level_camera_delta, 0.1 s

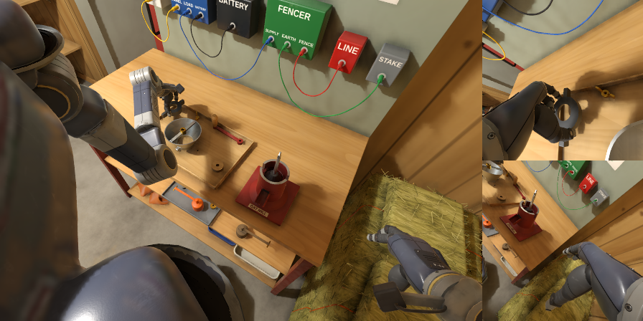R 281 468 100, 0 100 0, 21 0 98, 96, tips 15 -12 123, 21 106 124, 4 106 125, -13 107 122, -28 104 102. L -251 675 756, 0 100 0, -17 0 -99, 43, tips 16 -7 124, 15 -86 125, 6 -44 64, -10 -41 57, -22 -41 52. Base. Camera 732, 4 81 59, 100 -5 0

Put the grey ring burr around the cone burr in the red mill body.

R500500500500500500500 L506455498500501500485t502466494i503533494m500499498r499499499l500499499 B500500500
